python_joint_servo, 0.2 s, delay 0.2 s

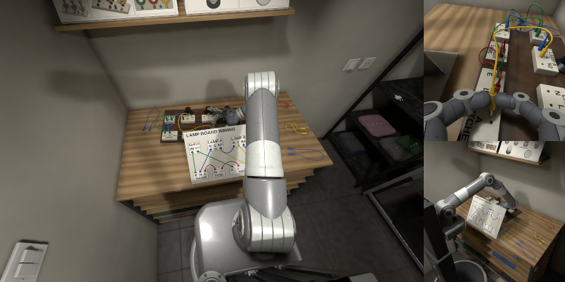R joints 11 65 -11 81 38 92 -90, 655 32 81, 2 83 -56, 100 1 6, 3, tips 0 -17 157, 30 126 155, 0 10 160, -30 125 157. Torso joints 838. Base. Head -9 55. Camera 11 145 876, 56 -9 -82, -16 -99 0
arm.servo_j([0.192, 1.131, -0.195, 1.417, 0.667, 1.610, -1.566])
arm.gripper.move(0.003)
arm.move_thumb(0.000, -0.017, 0.157)
arm.move_index(0.030, 0.126, 0.155)
arm.move_middle(0.000, 0.010, 0.160)
arm.move_ring(-0.030, 0.125, 0.157)
torso.move(0.838)
base.move(0.000, 0.000, 0.000)
head.move(-0.163, 0.961)

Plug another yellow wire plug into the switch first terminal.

arm.servo_j([0.215, 1.171, -0.183, 1.376, 0.649, 1.631, -1.584])
arm.gripper.move(0.000)
arm.move_thumb(0.000, -0.009, 0.153)
arm.move_middle(0.000, -0.003, 0.151)
arm.move_ring(-0.030, 0.126, 0.155)
